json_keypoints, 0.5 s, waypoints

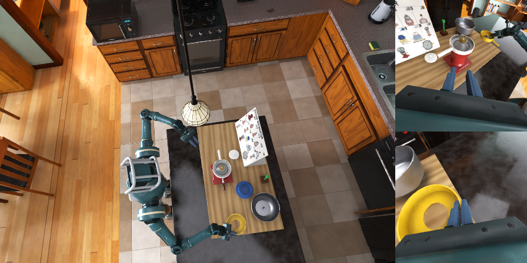R 597 -418 1025, 69 -26 -67, -35 -94 0, 4. L 419 248 1246, 54 -63 -56, -76 -65 0, 24. Base. Camera 446 -385 2900, 0 41 -91, 99 -15 -7
{"right": {"points": [513.3, -386.8, 1105.8, 601.0, -406.4, 1025.3, 592.4, -429.3, 1025.3]}, "left": {"points": [354.3, 323.9, 1313.5, 402.0, 234.0, 1246.1, 435.5, 262.5, 1246.2]}, "base": [0.0, 0.0, 0.000]}

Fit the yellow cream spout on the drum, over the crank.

{"right": {"points": [532.3, -274.0, 1192.8, 617.1, -243.6, 1112.8, 621.6, -263.3, 1112.6]}, "left": {"points": [354.3, 323.9, 1313.5, 401.9, 234.1, 1246.1, 435.4, 262.5, 1246.3]}, "base": [-0.3, 0.2, 0.000]}
